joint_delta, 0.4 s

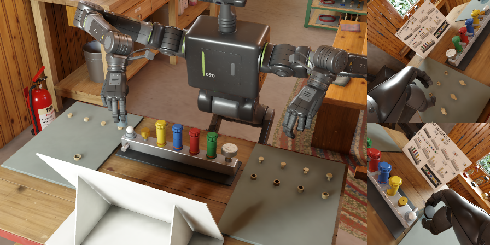R joints 137 52 -113 110 91 -60 40, 521 -189 134, 1 0 -100, 94 34 0, 29, tips 15 26 124, 23 69 125, 5 69 125, -11 42 56, -22 42 51. L joints 151 80 -114 115 101 -74 14, 439 336 163, 0 0 -100, -93 38 0, 29, tips 15 -25 124, 23 -68 125, 6 -69 125, -10 -40 66, -22 -39 60. Torso joints 182. Base. Camera 1540 442 896, -77 -32 -56, -38 92 0

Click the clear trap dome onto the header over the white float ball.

R498488505530483499546486t502522493i499488497m500489496r500500500l501500500 L500500500500500500500499t500500500m500500500r500500500l500500500 B500500500
